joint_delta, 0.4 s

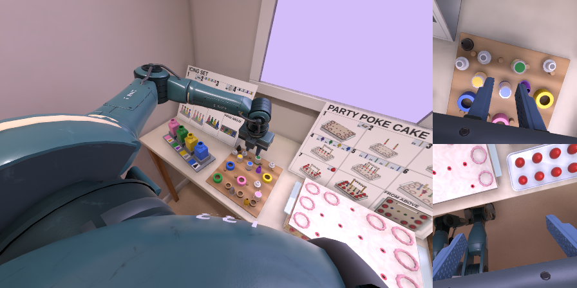R joints 98 87 -72 127 -73 110 -137, 300 -361 293, 0 0 -100, 0 -100 0, 110. L joints 87 42 -100 105 -107 75 -112, 484 169 101, 21 1 -98, 2 -100 -1, 31. Torso joints 405. Base. Head 38 46. Camera 93 49 534, 55 43 -72, 62 -79 0

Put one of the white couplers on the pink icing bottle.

R500500500500501500500500 L463309527238614540449496 B500500500 E499500
